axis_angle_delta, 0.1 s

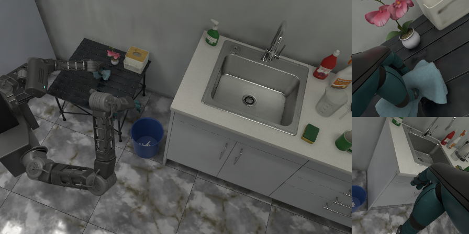R 460 -297 1133, 0 0 -100, 100 0 0, 96, tips 15 -12 123, 21 106 124, 4 106 125, -13 107 122. L 679 438 452, 0 0 -100, -78 -62 0, 12, tips 18 -37 122, 21 -65 126, 4 -63 125, -13 -60 122. Base. Camera 100 -980 2419, 36 36 -86, 81 -57 10

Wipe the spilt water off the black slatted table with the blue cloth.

right position: -0.1 0.0 0.0
left position: -1.2 2.8 -0.4; rotation: 0.52 0.53 0.67 0.3; gripper: 0.0; thumb: 0.1 -2.5 -1.1; index: 0.0 2.1 -0.7; middle: 0.0 1.0 -0.4; ring: 0.0 0.1 0.0
base: 0.0 0.0 0.0
